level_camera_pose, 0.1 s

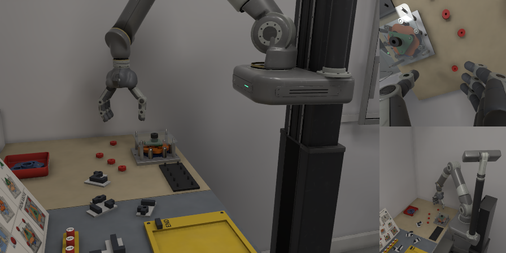R -243 335 1309, 1 100 0, -100 1 10, 103, tips 0 -69 176, 30 58 178, 0 57 178, -30 57 178. Base. Camera 467, 0 28 96, 100 -2 0
R439584577501600500400501510103t500500500i500500500m500500500r500500500 B500500500

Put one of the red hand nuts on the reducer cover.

R431588583500600500402500518084t500509500i500488500m500488500r500488500
